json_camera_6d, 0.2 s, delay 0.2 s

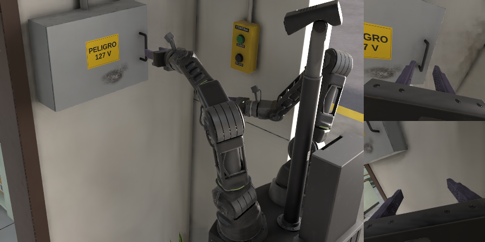R 125 -68 2039, -94 -11 32, 33 -40 86, 110. L -98 -248 1780, -46 -26 85, 89 -20 42, 45. Camera 1974, 2 -88 -47
{"right": {"position": [0.125, -0.068, 2.039], "rotation": [-0.034, -0.912, -0.409, 0.333, -0.397, 0.856], "gripper": 0.110}, "left": {"position": [-0.098, -0.248, 1.780], "rotation": [-0.063, -0.943, -0.326, 0.886, -0.203, 0.417], "gripper": 0.045}}

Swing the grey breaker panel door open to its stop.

{"right": {"position": [0.125, -0.068, 2.039], "rotation": [-0.034, -0.911, -0.410, 0.332, -0.397, 0.855], "gripper": 0.110}, "left": {"position": [-0.098, -0.252, 1.781], "rotation": [-0.056, -0.942, -0.330, 0.884, -0.201, 0.422], "gripper": 0.045}}
